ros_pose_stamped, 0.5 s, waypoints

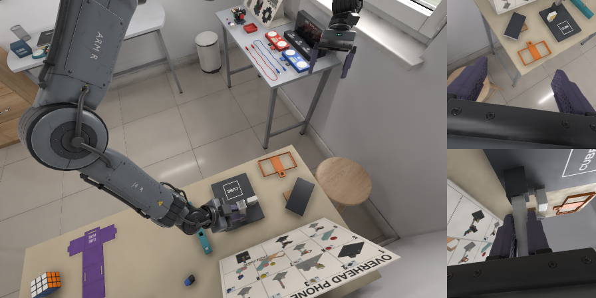R 307 -428 101, 45 53 -71, -76 65 1, 19. L 374 82 334, 15 -71 -69, -98 -21 0, 94. Base. Camera 407 -561 818, -34 39 -86, 85 51 -10
right_pose: {position: {x: 0.3066, y: -0.4283, z: 0.1013}, orientation: {x: -0.385, y: 0.842, z: 0.161, w: 0.342}}
right_gripper: {position: 0.0193}
left_pose: {position: {x: 0.3739, y: 0.0824, z: 0.3344}, orientation: {x: 0.713, y: -0.579, z: 0.308, w: 0.248}}
left_gripper: {position: 0.0940}
base: {forward: 0.0000, left: 0.0000, turn_left: 0.000}

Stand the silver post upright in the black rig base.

right_pose: {position: {x: 0.3059, y: -0.4299, z: 0.0975}, orientation: {x: -0.384, y: 0.846, z: 0.154, w: 0.337}}
right_gripper: {position: 0.0313}
left_pose: {position: {x: 0.3735, y: 0.0821, z: 0.3344}, orientation: {x: 0.713, y: -0.579, z: 0.308, w: 0.248}}
base: {forward: -0.0001, left: -0.0002, turn_left: 0.000}
